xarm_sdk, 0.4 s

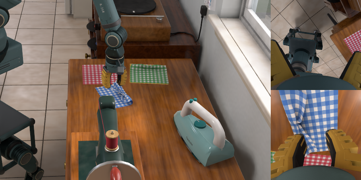R 334 -526 60, -1 0 -100, -89 45 1, 34. L 530 -85 302, 0 0 -100, 0 -100 0, 87. Camera -801 -1475 978, 68 50 -54, 62 -78 6
right.set_servo_cartesian([333.9, -526.2, 59.5, 179.4, 0.0, -116.7])
right.set_gripper_position(336)
left.set_servo_cartesian([530.1, -84.6, 301.7, -180.0, 0.1, 0.0])
left.set_gripper_position(848)

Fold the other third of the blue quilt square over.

right.set_servo_cartesian([309.0, -513.6, 70.6, 179.8, 0.0, -116.7])
right.set_gripper_position(322)
left.set_servo_cartesian([529.7, -84.6, 302.0, -180.0, 0.0, 0.0])
